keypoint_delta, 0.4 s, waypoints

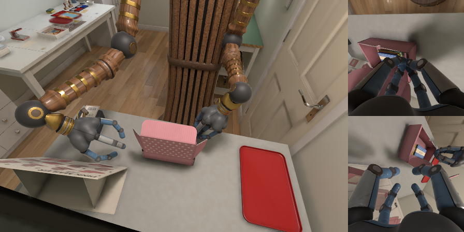R -209 585 354, 67 74 10, 68 -55 -49, 54, tips 0 -36 179, 37 0 179, 0 37 179, -37 0 179. L 136 658 465, -45 89 -5, 74 41 54, 0, tips 0 6 178, 11 0 180, 1 -8 180, -10 -2 179. Base. Camera 751, 3 75 66, 100 -3 0

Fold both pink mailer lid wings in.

R500499501498502502504498497t500499500i500500500m500500500r499500500 L500505499500500501500501501t500471478i456500463m499543462r543503464 B500500500
